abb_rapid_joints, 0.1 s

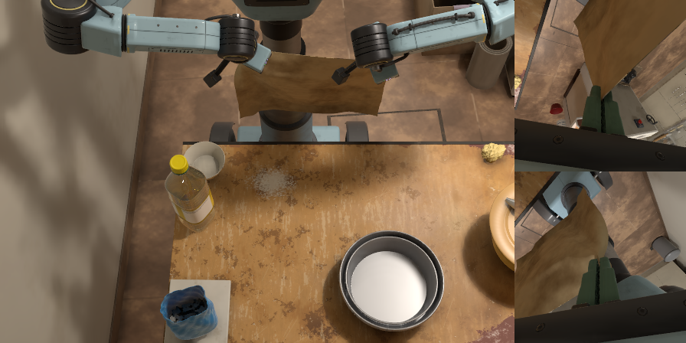R joints 110 26 -103 126 -49 76 -63, 208 -65 298, -46 -1 -89, -41 -88 22, 2. L joints 107 51 -104 134 124 -99 9, 209 225 289, -48 20 -85, -85 -34 40, 2. Torso joints 388. Camera 1078 71 1468, -45 -8 -89, -4 100 -7
T_ROB_R: MoveAbsJ [110.5,26.4,-103.0,125.9,-48.7,75.8,-63.1], vmax, fine, tool0;
T_ROB_R: g_MoveTo 2.1;
T_ROB_L: MoveAbsJ [106.5,51.2,-104.0,134.4,123.8,-98.5,9.0], vmax, fine, tool0;
T_ROB_L: g_MoveTo 2.0;
Set_torso [387.7];

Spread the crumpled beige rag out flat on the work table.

T_ROB_R: MoveAbsJ [106.8,25.1,-108.3,126.9,-56.0,70.7,-61.9], vmax, fine, tool0;
T_ROB_R: g_MoveTo 0.0;
T_ROB_L: MoveAbsJ [101.1,50.7,-107.8,135.1,114.8,-94.1,9.0], vmax, fine, tool0;
T_ROB_L: g_MoveTo 0.0;
